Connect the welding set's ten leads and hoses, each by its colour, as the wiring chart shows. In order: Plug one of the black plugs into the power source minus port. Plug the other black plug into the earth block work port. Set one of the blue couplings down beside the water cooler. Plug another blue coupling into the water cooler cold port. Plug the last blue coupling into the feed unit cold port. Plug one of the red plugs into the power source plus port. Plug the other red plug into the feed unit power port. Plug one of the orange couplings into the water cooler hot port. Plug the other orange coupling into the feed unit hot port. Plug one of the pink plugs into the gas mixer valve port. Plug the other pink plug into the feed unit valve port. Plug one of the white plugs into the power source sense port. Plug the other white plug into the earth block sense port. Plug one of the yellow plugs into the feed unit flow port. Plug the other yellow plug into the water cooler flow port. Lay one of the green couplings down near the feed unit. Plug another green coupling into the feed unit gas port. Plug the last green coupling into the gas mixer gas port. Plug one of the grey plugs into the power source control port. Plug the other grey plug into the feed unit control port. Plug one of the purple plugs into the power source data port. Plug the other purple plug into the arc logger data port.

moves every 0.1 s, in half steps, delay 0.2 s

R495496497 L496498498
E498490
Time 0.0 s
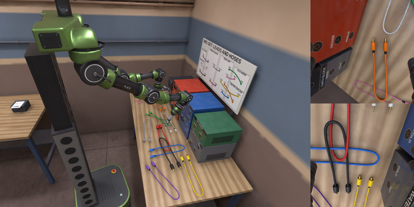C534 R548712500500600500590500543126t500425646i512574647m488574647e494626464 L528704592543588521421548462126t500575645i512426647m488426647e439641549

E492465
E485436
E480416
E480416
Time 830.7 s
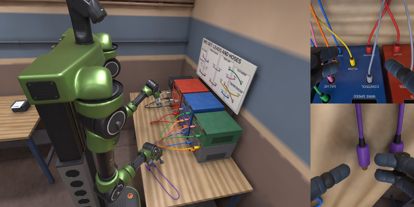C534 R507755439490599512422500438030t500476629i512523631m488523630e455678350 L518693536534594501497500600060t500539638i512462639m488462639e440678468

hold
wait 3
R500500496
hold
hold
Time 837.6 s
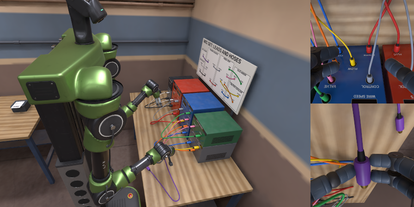C534 R524725430484588546406501466015t500484628i512516630m488516630e447677348 L518693536534594501497500600060t500539638i512462639m488462639e440678468

R543416470524528505500
R543420470524530505500
R541426470522530503500
R539428470522532503500
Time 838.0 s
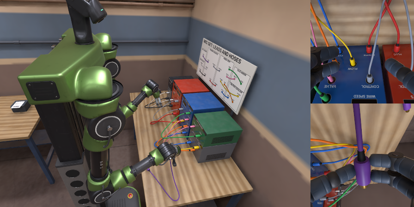C534 R531711426489580559402501481015t500484628i512516630m488516630e444677349 L519693536534594501497500600060t500539638i512462639m488462639e440678468

R539430472522532501500
R537430473524532501500
R537430473524532499500
R537430473524532499500
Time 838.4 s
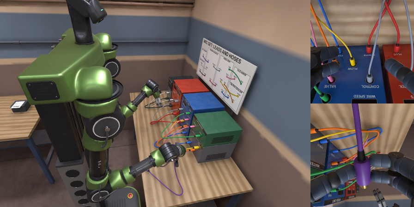C534 R538699422499572570400501499015t500484628i512516630m488516630e443677350 L519693536534594501497500600060t500539638i512462639m488462639e440678468

R537430473522532497500
R537430475522532497500
R539428476522532495500
R539426480522532493500
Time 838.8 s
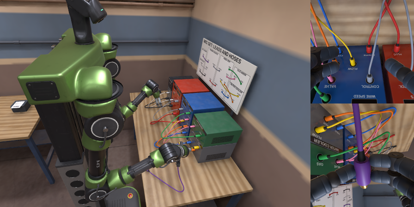C534 R545688418513562577401500516015t500484628i512516630m488516630e441677351 L518693536534594501497500600060t500539638i512462639m488462639e440678468

R537424483522532493500
R535424487522532493500
R536424489522532491500
R536422493522532489500
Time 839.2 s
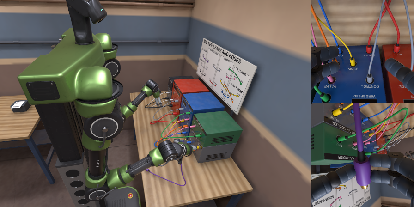C534 R551676415529552581406500534015t500484628i512516630m488516630e442677351 L519693536534594501497500600060t500539638i512462639m488462639e440678468

R534422495520532489500
R534420497520532489500
R536420499520532489500i500496498m500498500
R536418499520532487500
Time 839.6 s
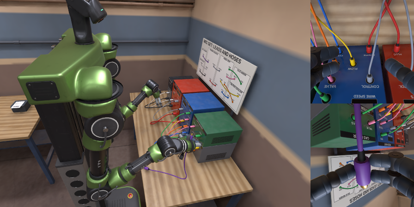C534 R558664414546541579413501550015t500484628i512517630m488516630e444677351 L518693536534594501497500600060t500539638i512462639m488462639e440678468

R534418501518532487500
R532414503517532485500
R530408505517532485500
R528402507515532483500
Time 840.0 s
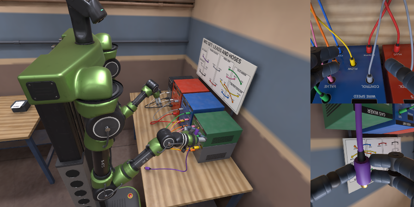C534 R564651415561530573423500564015t500484628i512516630m488517630e450678352 L519693536534594501497500600060t500539638i512462639m488462639e440678468

R524398509515530483500
R520396511513526483500
R517394513513522485500i500495498m500496499
R511394516511520486500t500505498
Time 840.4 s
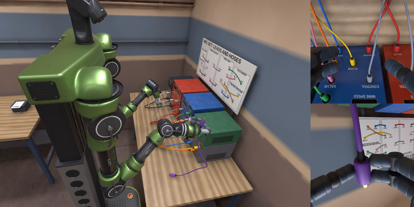C534 R569635416575518564435501576015t500484628i512516630m488517630e459679357 L519693536534594501496500600060t500539638i512462639m488462639e440678468

R507396518511518486500t500506497i500494497m500495498
R505402516510516488500
R503414514508514488500t500504499i500496498m500497499
R502432510506510492500
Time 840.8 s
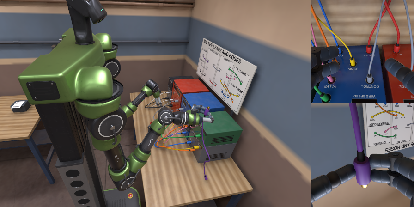C534 R571618419582508557443500582015t500484628i512516630m488516630e470678366 L519693536534594501496500600060t500539638i512462639m488462639e440678468

R500452506506506494500t500504498
R498470502504504496500t500505497i500495498m500496499
Rt500506496i500495497m500496498
Ri500494497m500495498
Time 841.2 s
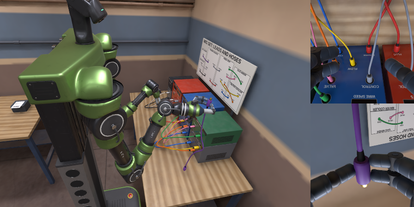C534 R572609420585503553447500585015t500484628i512516630m488516631e476676371 L519693536534594501497500600060t500539638i512462639m488462639e440678468

Rt500506497
hold
hold
hold
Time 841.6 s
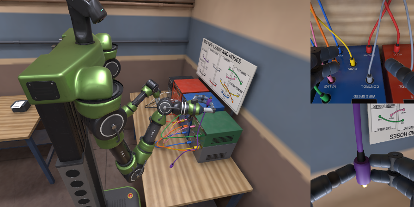C534 R572608420585503552448500585014t500484628i512516630m488516630e476676372 L518693536534594501497500600060t500539638i512462639m488462639e440678468

hold
hold
hold
hold
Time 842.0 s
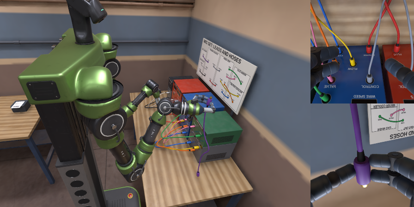C534 R572608420585503552448500585015t500484628i512516630m488516630e476676372 L519693536534594501497500600060t500539638i512462639m488462639e440678468

hold
hold
hold
hold
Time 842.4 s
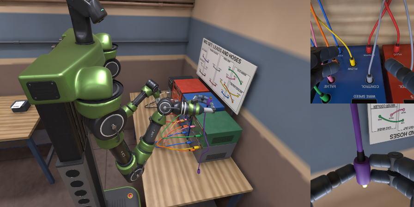C534 R572608420585503552448500585015t500484628i512516630m488516630e476676372 L519693536534594501497500600060t500539638i512462639m488462639e440678468

hold
hold
hold
hold
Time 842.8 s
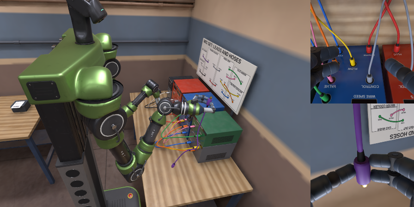C534 R572608420585503552448500585015t500484628i512516630m488516630e476676372 L518693536534594501497500600060t500539638i512462639m488462639e440678468

hold
hold
hold
hold
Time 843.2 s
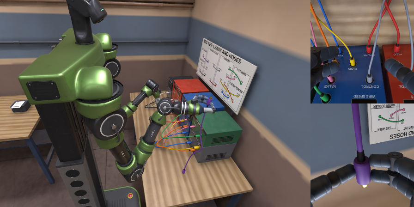C534 R572608420585503552448500585015t500484628i512516630m488516630e476676372 L519693536534594501497500600060t500539638i512462639m488462639e440678468

hold
hold
hold
hold
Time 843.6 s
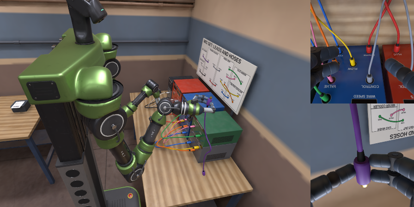C534 R572608420585503552448500585015t500484628i512516630m488516630e476676372 L519693536534594501497500600060t500539638i512462639m488462639e440678468

hold
hold
hold
hold
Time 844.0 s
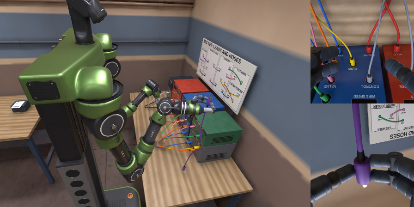C534 R572608420585503552448500585015t500484628i512516630m488516630e476676372 L518693536534594501497500600060t500539638i512462639m488462639e440678468

Rm500494497
hold
hold
hold
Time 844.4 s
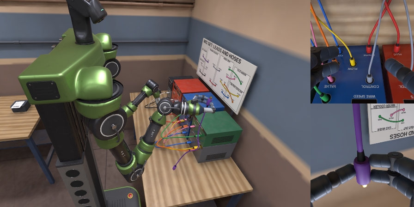C534 R572608420585503552448500585014t500484628i512516630m488516630e476676372 L518693536534594501497500600060t500539638i512462639m488462639e440678468

hold
hold
hold
hold
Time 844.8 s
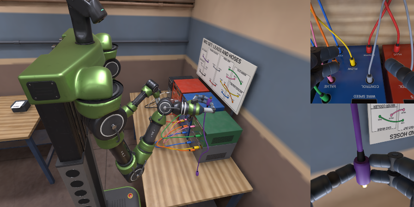C534 R572608420585503552448500585014t500484628i512516630m488516630e476676372 L519693536534594501497500600060t500539638i512462639m488462639e440678468

hold
hold
hold
hold
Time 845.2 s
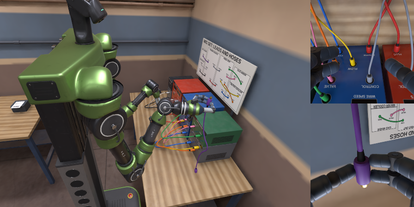C534 R572608420585503552448500585014t500484628i512516630m488516630e476676372 L518693536534594501497500600060t500539638i512462639m488462639e440678468

hold
hold
hold
hold
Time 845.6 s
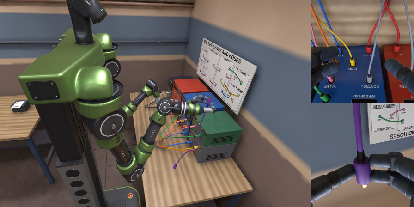C534 R572608420585503552448500585014t500484628i512516630m488516630e476676372 L518693536534594501497500600060t500539638i512462639m488462639e440678468

hold
hold
hold
hold
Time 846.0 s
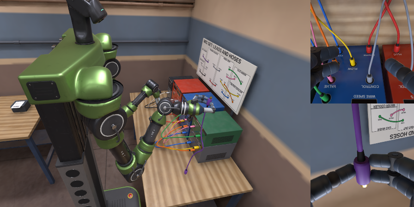C534 R572608420585503552448500585014t500484628i512516630m488516630e476676372 L518693536534594501497500600060t500539638i512462639m488462639e440678468

hold
hold
hold
hold
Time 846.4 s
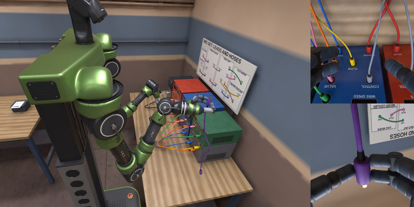C534 R572608420585503552448500585014t500484628i512516630m488516630e476676372 L519693536534594501497500600060t500539638i512462639m488462639e440678468

hold
hold
hold
hold
